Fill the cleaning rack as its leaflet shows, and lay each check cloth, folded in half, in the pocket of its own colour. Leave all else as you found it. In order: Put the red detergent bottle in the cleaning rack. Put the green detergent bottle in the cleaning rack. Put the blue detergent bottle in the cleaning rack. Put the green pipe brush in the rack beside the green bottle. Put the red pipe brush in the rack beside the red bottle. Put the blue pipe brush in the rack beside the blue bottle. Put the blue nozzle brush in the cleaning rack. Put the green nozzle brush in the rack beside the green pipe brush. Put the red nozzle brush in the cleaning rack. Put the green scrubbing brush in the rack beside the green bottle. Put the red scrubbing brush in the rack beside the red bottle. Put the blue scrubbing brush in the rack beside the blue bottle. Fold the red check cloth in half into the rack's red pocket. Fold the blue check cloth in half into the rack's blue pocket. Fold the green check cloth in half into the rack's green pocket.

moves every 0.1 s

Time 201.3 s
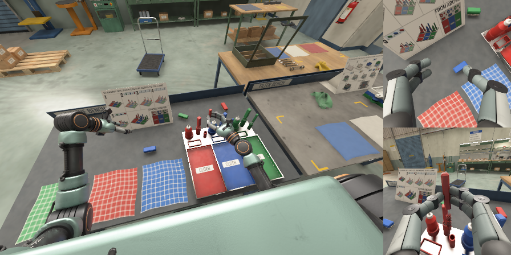C554 R528631364447505585585500553009t500486645i512512647m488513646e581628238 L412636347521585549592500461062t500540645i512462646m488461646e411621248 E488554

R499517508499500501500
R499519509
R499520509
R499520507499500501500
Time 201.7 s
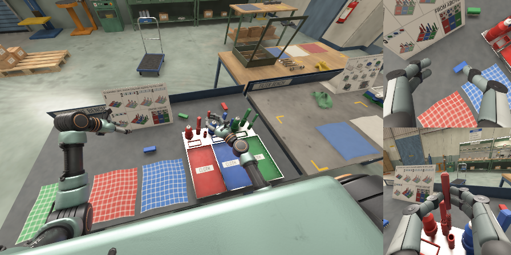C554 R527640368447506585585502553009t500486645i512512647m488513646e577629241 L412636347521585549592500461062t500540645i512462646m488461646e411621247 E488554

R500521505
R500521503
R500521502
R500516500
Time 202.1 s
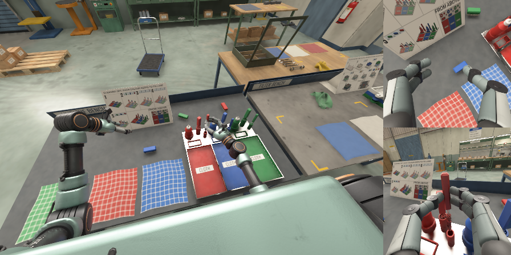C554 R527649370447506585585503553009t500486645i512512647m488513646e574630243 L412636347521585549592500461062t500540645i512462646m488461646e411621247 E488554

R500510499
R501505499
R501501499
hold
hold
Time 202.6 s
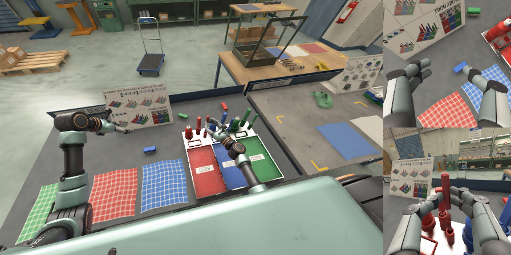C554 R527651370447506584585503553009t500486645i512512647m488513646e574630244 L412636347521585549592500461062t500540645i512462646m488461646e411621247 E488554

hold
hold
R501499499
R502499499
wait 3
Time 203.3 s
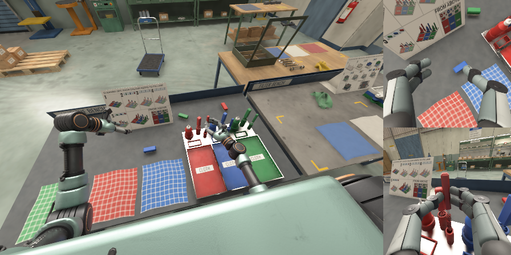C554 R527651370447506584585503553009t500486645i512512647m488513646e574630244 L412636347521585549592500461062t500540645i512462646m488461646e411621247 E488554

R500501500
R499503500
R499504500
R500505499
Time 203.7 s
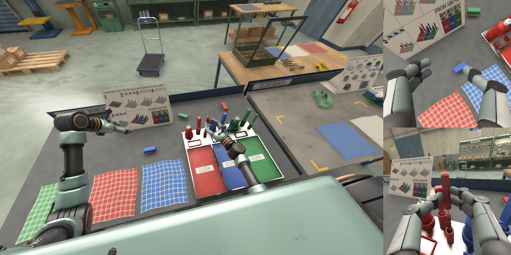C554 R527652370447506584585502553009t500486645i512512647m488513646e573630245 L412636347521585549592500461062t500540645i512462646m488461646e411621247 E488554

R501505499
R500505499
R500505499
R500505499
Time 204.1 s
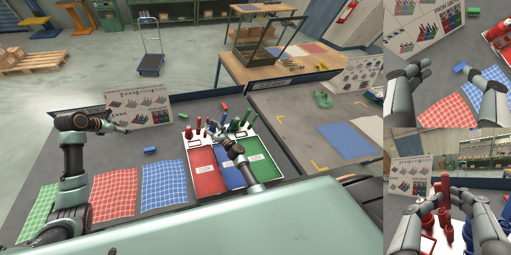C554 R527655370447506585585503553009t500486645i512512647m488513646e573630245 L412636347521585549592500461062t500540645i512462646m488461646e411621247 E488554

R500504499t500509497m500491496
R500504499
R501505499
R501505499
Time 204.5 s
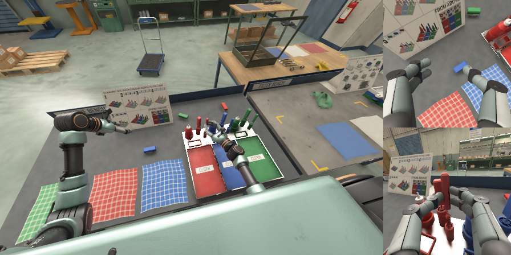C554 R527657370447506584585502553009t500485646i512511647m488512646e572630246 L412636347521585549592500461062t500540645i512462646m488461646e411621247 E488554

R501505499
R500505499
R500505499m500493497
R500505499
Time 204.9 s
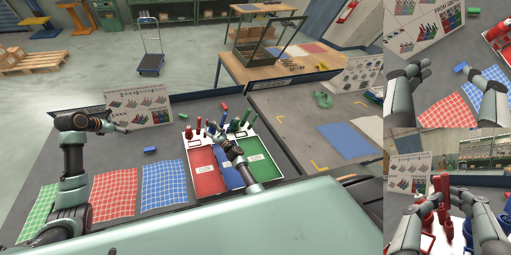C554 R527660370447506585585503553009t500485646i512511647m488512646e572631246 L412636347521585549592500461062t500540645i512462646m488461646e411621247 E488554

R501505499
R501505499
R500505499
R500505499
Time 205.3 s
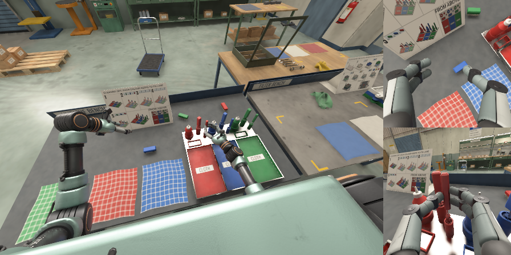C554 R527663370447506584585503553009t500485646i512511647m488512646e571631247 L412636347521585549592500461062t500540645i512462646m488461646e411621247 E488554

R500504499
R501505499
R501505499
R500504499
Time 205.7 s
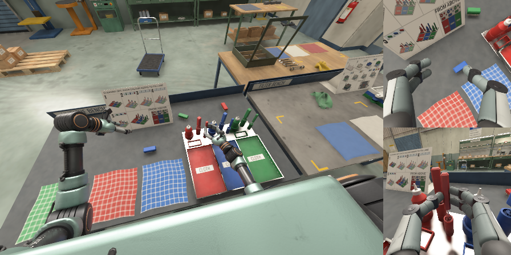C554 R527665370447506584585502553009t500485646i512511647m488512646e571631248 L412636347521585549592500461062t500540645i512462646m488461646e411621247 E488554

R500505499
R501505499
R501504499
R500505499
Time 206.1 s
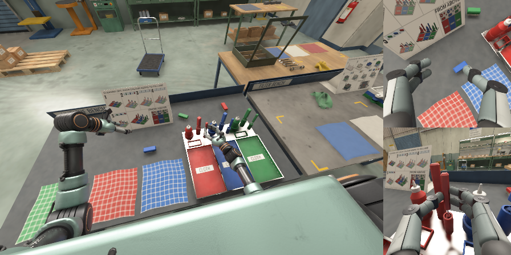C554 R527667370447506584585502553009t500485646i512511647m488512646e570631249 L412636347521585549592500461062t500540645i512462646m488461646e411621247 E488554

R500504499
R500504499
R500499499
R501499499
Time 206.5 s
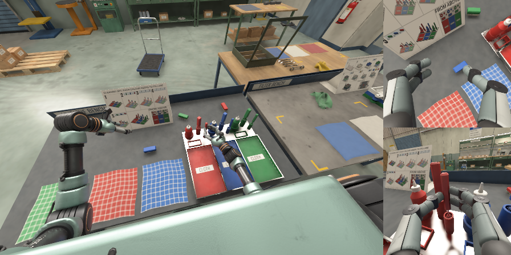C554 R527668370447506584585502553009t500485646i512511647m488512646e570631250 L412636347521585549592500461062t500540645i512462646m488461646e411621248 E488554

hold
hold
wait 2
Rt500509497i500492497m500494498
R501499499t500504499i500497499m500498499
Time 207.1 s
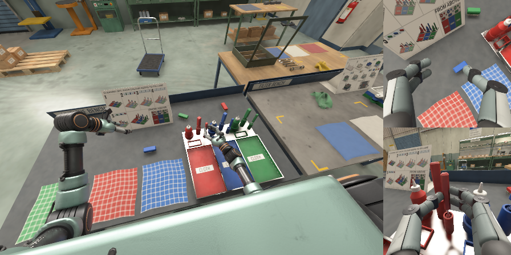C554 R527668370447506584585503553009t500485646i512511647m488512646e570631249 L412636347521585549592500461062t500540645i512462646m488461646e411621248 E488554

Rt500499500i500501500m500501500
Rt500498500i500502500m500502500
Rt500497500i500503500m500503500
Rt500496500i500504500m500504500
Rt500492499i500510499m500509500
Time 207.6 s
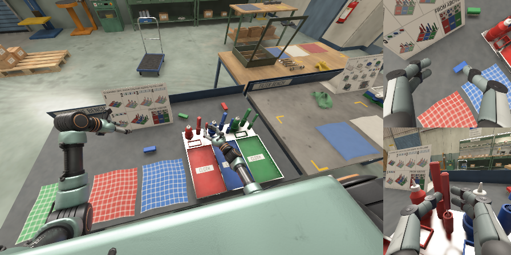C554 R527668370447506584585502553018t500481646i512516647m488516646e570631249 L412636347521585549592500461062t500540645i512462646m488461646e411621247 E488554

Rt500494500i500508500m500507501
R500499499t500496500i500506500
Rt500499500
Rm500501500
hold
Rm500501500
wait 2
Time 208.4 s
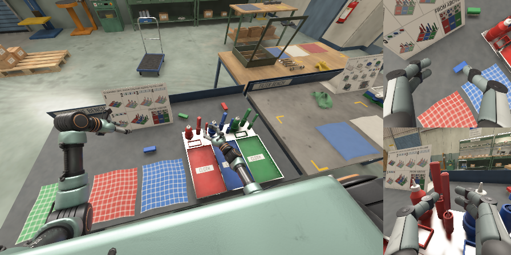C554 R527668370447506584585503553030t500476646i512523647m488523647e570631249 L412636347521585549592500461062t500540645i512462646m488461646e411621247 E488554

R506496491501500500500
R512493482502499499500
R517491479504496496500
R519488481507493492500
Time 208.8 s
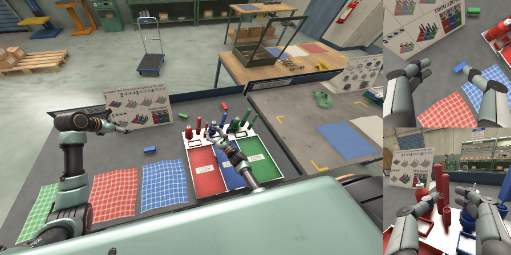C554 R532665364444505583583497556030t500476646i512523647m488523647e575630244 L412636347521585549592500460062t500540645i512462646m488461646e411621247 E488554

R517488489509491490500
R512489496510490489500
R511489500511490488500
R510489500511490487500
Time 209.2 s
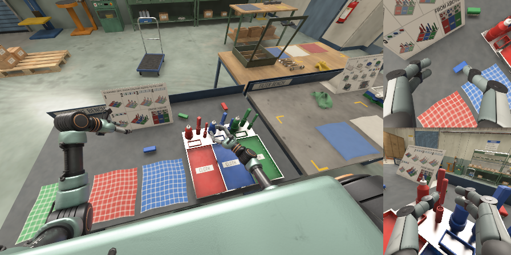C554 R537660362433504574571474565030t500476646i512523647m488523647e585627245 L412636347521585549592500461062t500540645i512462646m488461646e411621247 E488554

R511489499511489487500
R511488499511489487500
R511488500510490487500
R511488500509490487500
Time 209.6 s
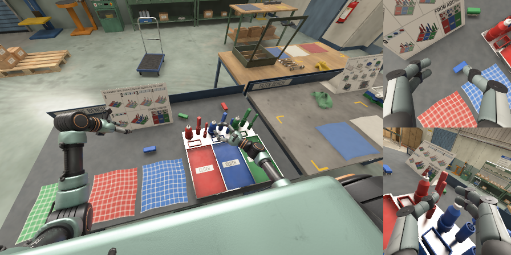C554 R541656362424507564553452569030t500476646i512523647m488523647e594624250 L412636347521585549592500460062t500540645i512462646m488461646e410621247 E488554

R511488500509490486500
R510488499509490486500
R510488499509490486500
R510487499509490485500
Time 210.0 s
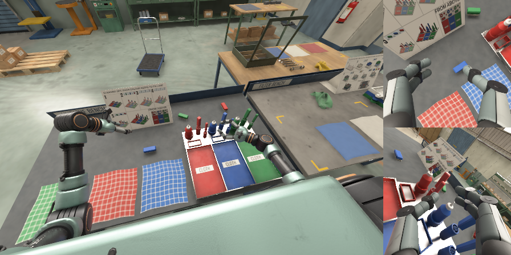C554 R545652361418515555534435568030t500476646i512523647m488523647e602619254 L412636347521585549592500461062t500540645i512462646m488461646e410621247 E488554

R511487500508491485500
R510487500507491485500
R510487499507492484500
R510487499507492484500
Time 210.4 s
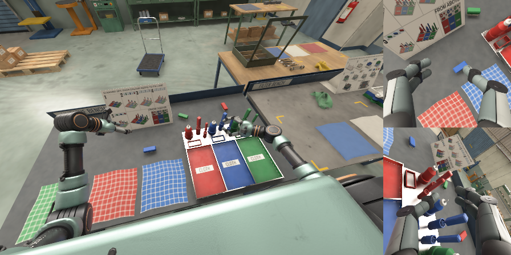C554 R550647361417531546505422562030t500476646i512523647m488523647e610612257 L412636347521585549592500461062t500540645i512462646m488461646e410621247 E488554

R510488499506492484500
R511488501506492483500
R512490503506493483500
R513492505506494483500
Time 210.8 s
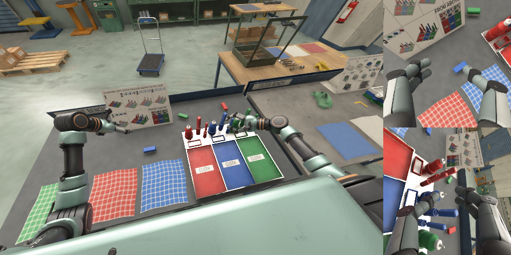C554 R555643362422547540479419554030t500476646i512523647m488523647e617605261 L412636347521585549592500461062t500540645i512462646m488461646e410621247 E488554

R514494507506494482500
R514495508505494482500
R514495509505495482500
R513496509504496481500
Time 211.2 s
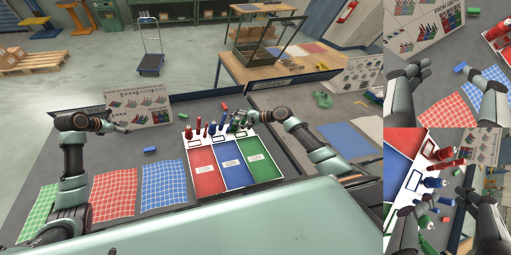C554 R562642366433564538454424546030t500476646i512523647m488523647e619602266 L412636347521585549592500461062t500540645i512462646m488461646e410621247 E488554

R514496509504497481500
R514496509504497481500
R514496508504498481500
R513496508504499481500
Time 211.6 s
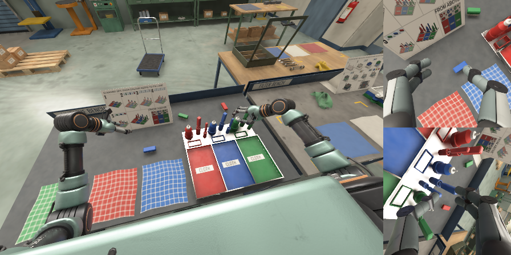C554 R568641371452578540433438539030t500476646i512523647m488523647e618601270 L412636346521585549592500461062t500540645i512462646m488461646e410621247 E488554

R514495508503499480500
R514496508503500480500
R514496509503501480500
R513496509503502481500
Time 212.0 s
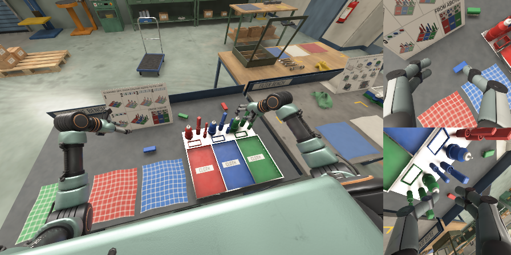C554 R575640375476587544417458537030t500476646i512523647m488523647e613605274 L412636346521585549592500461062t500540645i512462646m488461646e410621247 E488554

R514496509503503481500
R514497508503504481500
R512497507503504483500
R510497506502503486500
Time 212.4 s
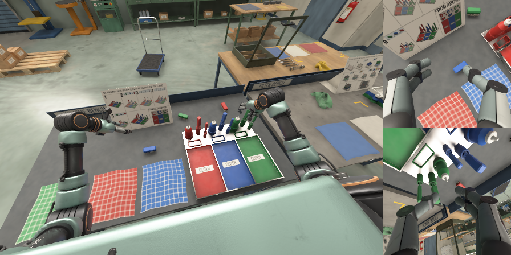C554 R581639379498588548411476540030t500476646i512523647m488523647e604611278 L412636346521585549592500461062t500540645i512462646m488461646e410621247 E488554

R507498504501502489500
R505499502501502493500
R503499500501501496500
R501499499
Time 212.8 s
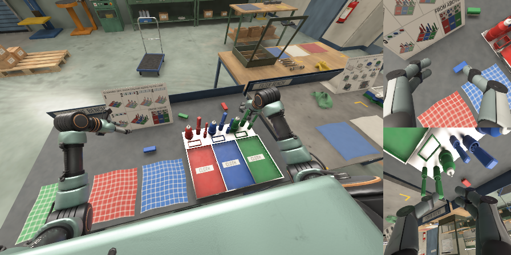C554 R583639380509587549410486542030t500476646i512523647m488523647e600613279 L412636346521585549592500461062t500540645i512462646m488461646e410621247 E488554

hold
hold
B503503503
B510510513
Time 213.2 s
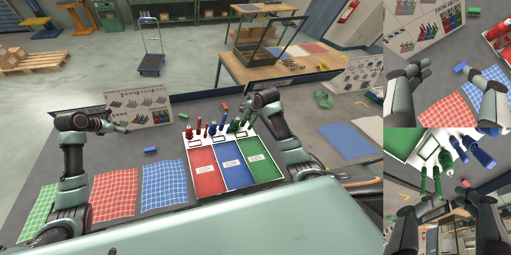C554 R583639380509587549410486542030t500476646i512523647m488523647e599613280 L412636347520585549592500461062t500540645i512462646m488461646e410621247 E488554

B520520528
B530531541
B538539550
B541542554
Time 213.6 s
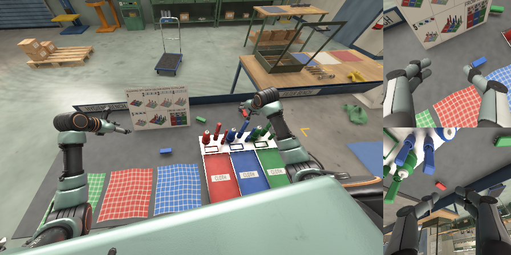C554 R582639381509587549410486542030t500476646i512523647m488523647e601614276 L411636347520585549592500461062t500540645i512462646m488461646e412621247 E488554

B540542555
B538540552
B531533543
B523524532
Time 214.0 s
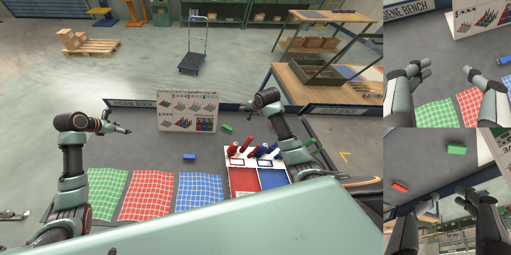C554 R584639379510587549410487542030t500476646i512523647m488523647e604613275 L413636346521585549592500460062t500540645i512462646m488461646e414621246 E488554

B513514519
hold
hold
hold
